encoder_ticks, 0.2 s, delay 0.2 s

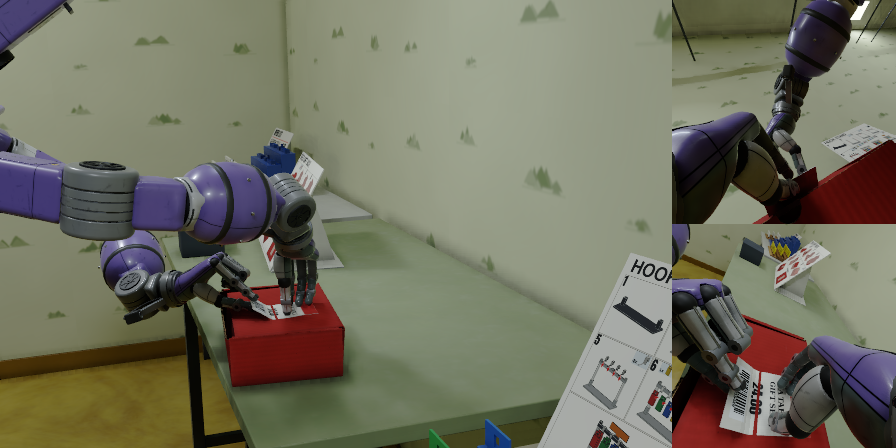R joints 108 42 -89 68 115 -56 -47, 608 -167 893, -5 4 -100, 44 90 1, 30, tips 15 24 124, 21 70 125, 4 68 124, -12 71 122. L joints 86 14 -105 92 120 62 -60, 543 -156 908, 76 -50 -41, -34 22 -91, 0, tips 16 -32 125, 17 -49 125, 6 -44 67, -10 -41 59. Torso joints 408. Base. Camera 329 -1431 1305, 27 94 -21, 96 -28 -3
3279,2522,1036,2826,3352,1411,1513,30,15,24,124,21,70,125,4,68,124,-12,71,122,3031,2212,858,3089,3413,2749,1370,0,16,-32,125,17,-49,125,6,-44,67,-10,-41,59,408,0,0,2048

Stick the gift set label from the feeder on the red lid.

3273,2518,1034,2816,3352,1409,1508,33,14,24,125,21,69,125,3,75,128,-13,72,122,3023,2226,857,3127,3414,2765,1345,13,14,-26,124,15,-61,126,6,-44,73,-10,-40,65,408,0,0,2048
